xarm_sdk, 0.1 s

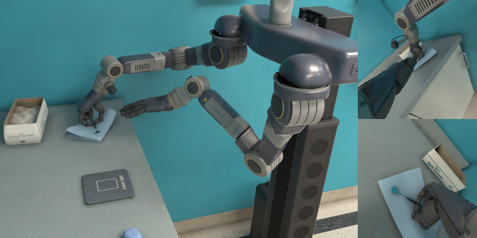R 532 -383 885, -12 -5 -99, 99 5 -13, 0, tips 18 35 106, 19 54 108, 7 44 65, -10 42 57, -22 40 53. L 345 -241 941, 21 -19 -96, -85 45 -28, 30, tips 56 -104 74, 26 -144 97, 4 -153 103, -17 -142 101, -39 -120 88. Camera 604 929 1584, -26 -85 -46, -96 29 1
right.set_servo_cartesian([531.9, -382.5, 884.7, -172.8, 2.5, 93.4])
right.set_gripper_position(0)
right.move_thumb(17.7, 35.1, 106.0)
right.move_index(19.2, 53.9, 108.4)
right.move_middle(6.5, 44.3, 64.6)
right.move_ring(-10.3, 41.7, 57.5)
right.move_little(-21.5, 40.5, 52.7)
left.set_servo_cartesian([345.1, -240.6, 940.5, -164.0, -4.0, -119.3])
left.set_gripper_position(264)
left.move_thumb(55.7, -103.7, 74.2)
left.move_index(26.4, -144.0, 96.6)
left.move_middle(4.0, -153.0, 102.6)
left.move_ring(-17.4, -141.9, 101.4)
left.move_little(-39.3, -120.5, 88.4)

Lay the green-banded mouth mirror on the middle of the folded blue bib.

right.set_servo_cartesian([533.1, -384.2, 881.6, -173.2, 1.4, 92.8])
right.set_gripper_position(2)
right.move_thumb(18.3, 38.8, 104.5)
right.move_index(19.9, 49.3, 106.0)
right.move_middle(6.5, 44.4, 64.6)
right.move_ring(-10.5, 41.9, 57.0)
right.move_little(-21.0, 40.5, 52.7)
left.set_servo_cartesian([345.1, -240.5, 940.4, -164.0, -3.9, -119.3])
left.move_index(26.3, -144.0, 96.7)
left.move_middle(4.0, -153.1, 102.4)
left.move_ring(-18.1, -145.0, 97.3)
left.move_little(-40.3, -122.9, 84.9)
